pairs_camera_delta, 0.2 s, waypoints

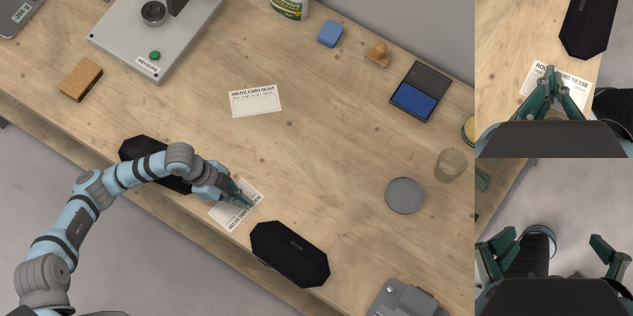R 186 625 1726, 2 36 93, 19 92 -35, 120. L 9 107 1922, 60 45 66, -32 89 -32, 0. Camera 2759, -2 -36 -93

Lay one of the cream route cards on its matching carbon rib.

R: position x=+1 y=-1 z=+1 rotation rx=-0.1 ry=+0.0 rz=+0.0 | L: position x=-14 y=+21 z=-2 rotation rx=-0.4 ry=-0.5 rz=+0.3
